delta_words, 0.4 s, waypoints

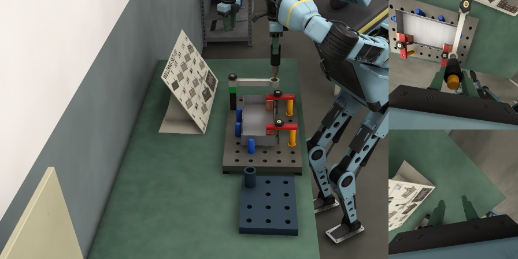R 93 928 2055, 0 100 0, 68 0 74, 40. L 245 851 1663, 0 100 0, 11 0 99, 37. Base. Camera 1165, -4 59 81, 100 7 0

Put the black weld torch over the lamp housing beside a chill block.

R right 0 L left 2 down 3 tipaway 0 close 10 B500500500
